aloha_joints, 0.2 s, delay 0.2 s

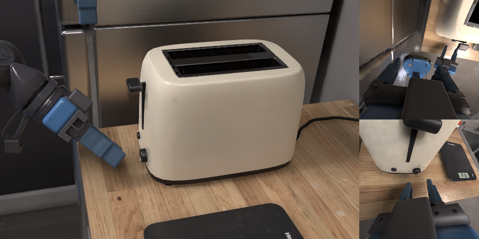R joints -22 21 66 -42 -56 27, 680 -102 48, 70 -31 -64, -1 -90 43, 40. L joints -14 50 66 0 -115 14, 664 67 242, 0 0 -100, 0 -100 0, 94. Torso joints 816. Camera 610 -687 489, 25 81 -54, 96 -27 4
[-0.250, 0.866, 1.145, 0.000, -2.010, 0.250, 1.00, -0.390, 0.364, 1.154, -0.734, -0.969, 0.469, 0.43, 0.816]

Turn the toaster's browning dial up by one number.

[-0.250, 0.864, 1.150, 0.000, -2.013, 0.250, 1.00, -0.364, 0.465, 0.968, -0.766, -0.887, 0.518, 0.33, 0.816]
